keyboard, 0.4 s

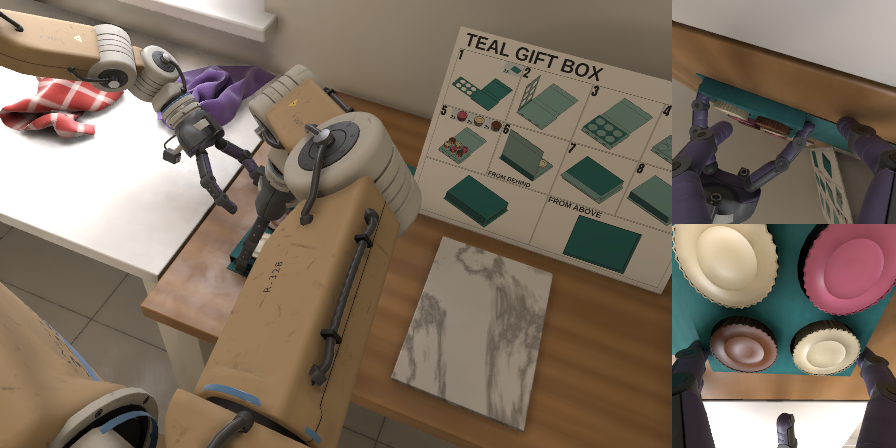R -68 691 566, -23 97 11, -42 0 -91, 126, tips 0 -73 146, 0 70 147. L -104 675 636, 65 57 -51, 35 37 86, 93, tips 0 55 146, 0 -55 147. Base. Camera 710, 5 76 65, 100 -6 0

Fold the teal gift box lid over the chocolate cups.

R> r4 s1 i1 l1 x14 L> thumb 0 -1 1
